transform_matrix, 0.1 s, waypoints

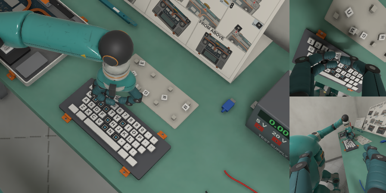R 347 -253 204, 3 99 -10, 95 -6 -31, 126, tips 0 -75 146, 12 74 147, -12 74 147. L 479 189 30, 1 0 -100, 49 -87 0, 6, tips 0 13 130, 12 -13 131, -12 -8 129. Base. Camera 72 -194 1083, 39 28 -88, 66 -75 5
right matrix: 0.318 0.948 0.026 0.347 0.088 -0.057 0.994 -0.253 0.944 -0.314 -0.102 0.204; gripper: 0.126; thumb: 0.000 -0.075 0.146; index: 0.012 0.074 0.147; middle: -0.012 0.074 0.147
left matrix: 0.873 0.488 0.008 0.479 0.488 -0.873 0.003 0.189 0.008 0.001 -1.000 0.030; gripper: 0.006; thumb: 0.000 0.013 0.130; index: 0.012 -0.013 0.131; middle: -0.012 -0.008 0.129
base: 0.000 0.000 0.000

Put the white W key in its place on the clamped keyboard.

right matrix: 0.318 0.948 0.027 0.347 0.089 -0.058 0.994 -0.253 0.944 -0.314 -0.102 0.204
left matrix: 0.570 0.822 0.003 0.468 0.822 -0.570 0.003 0.207 0.004 0.001 -1.000 0.029; gripper: 0.000; thumb: 0.000 0.010 0.128; index: 0.012 -0.006 0.128; middle: -0.012 -0.007 0.129
